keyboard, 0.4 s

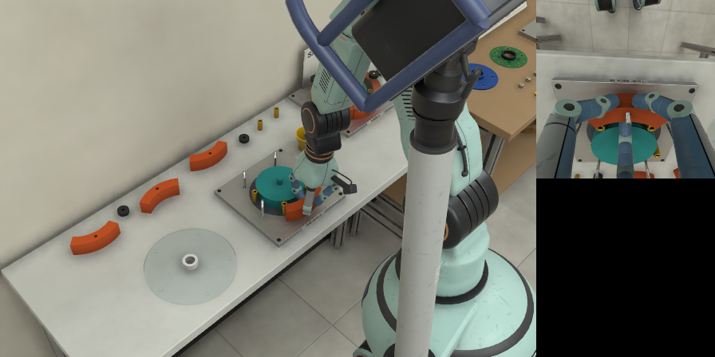R 99 1042 934, -6 100 2, -96 -6 -29, 24, tips 0 -18 145, 15 9 145, -21 12 146. Base. Camera 1932, 0 72 69, 100 -1 0

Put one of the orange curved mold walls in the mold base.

> f5 x15
